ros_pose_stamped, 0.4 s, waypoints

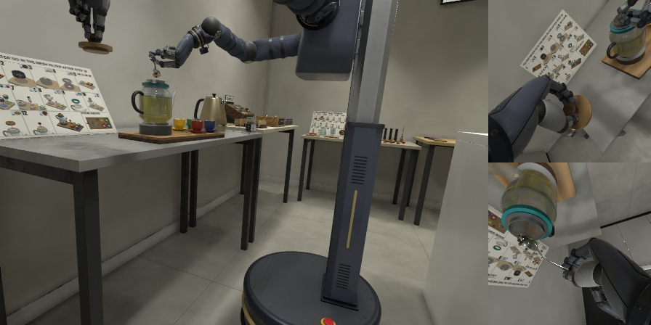R 577 233 1093, 88 48 -5, -23 32 -92, 0, tips 14 42 124, 24 53 125, 6 54 125, -10 43 56, -22 42 51. L 551 484 1087, 0 0 -100, -90 43 0, 20, tips 14 -29 124, 23 -63 125, 6 -65 125, -10 -43 56, -22 -41 51. Base. Camera -29 1023 931, 31 -93 -19, -94 -33 7
right_pose: {position: {x: 0.5767, y: 0.2333, z: 1.0929}, orientation: {x: -0.536, y: 0.489, z: -0.223, w: 0.651}}
right_gripper: {position: 0.0000}
right_thumb: {thumb_x: 0.0142, thumb_y: 0.0421, thumb_z: 0.1245}
right_index: {index_x: 0.0244, index_y: 0.0530, index_z: 0.1246}
right_middle: {middle_x: 0.0064, middle_y: 0.0540, middle_z: 0.1252}
right_ring: {ring_x: -0.0100, ring_y: 0.0431, ring_z: 0.0562}
right_little: {little_x: -0.0218, little_y: 0.0417, little_z: 0.0507}
left_pose: {position: {x: 0.5505, y: 0.4838, z: 1.0869}, orientation: {x: 0.533, y: -0.846, z: 0.000, w: 0.001}}
left_gripper: {position: 0.0198}
left_thumb: {thumb_x: 0.0140, thumb_y: -0.0290, thumb_z: 0.1242}
left_index: {index_x: 0.0232, index_y: -0.0627, index_z: 0.1246}
left_middle: {middle_x: 0.0055, middle_y: -0.0648, middle_z: 0.1251}
left_ring: {ring_x: -0.0099, ring_y: -0.0429, ring_z: 0.0556}
left_little: {little_x: -0.0217, little_y: -0.0414, little_z: 0.0507}
base: {forward: 0.0000, left: 0.0000, turn_left: 0.000}

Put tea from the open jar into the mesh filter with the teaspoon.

right_pose: {position: {x: 0.5835, y: 0.2209, z: 1.1063}, orientation: {x: -0.477, y: 0.548, z: -0.138, w: 0.673}}
right_thumb: {thumb_x: 0.0168, thumb_y: 0.0582, thumb_z: 0.1184}
right_index: {index_x: 0.0222, index_y: 0.0453, index_z: 0.1213}
right_middle: {middle_x: 0.0057, middle_y: 0.0461, middle_z: 0.1213}
right_ring: {ring_x: -0.0101, ring_y: 0.0433, ring_z: 0.0561}
right_little: {little_x: -0.0214, little_y: 0.0417, little_z: 0.0506}
left_pose: {position: {x: 0.5503, y: 0.4837, z: 1.0869}, orientation: {x: 0.533, y: -0.846, z: -0.001, w: 0.001}}
left_gripper: {position: 0.0050}
left_thumb: {thumb_x: 0.0155, thumb_y: -0.0479, thumb_z: 0.1182}
left_index: {index_x: 0.0226, index_y: -0.0554, index_z: 0.1229}
left_middle: {middle_x: 0.0055, middle_y: -0.0547, middle_z: 0.1211}
left_ring: {ring_x: -0.0100, ring_y: -0.0431, ring_z: 0.0552}
left_little: {little_x: -0.0213, little_y: -0.0415, little_z: 0.0507}
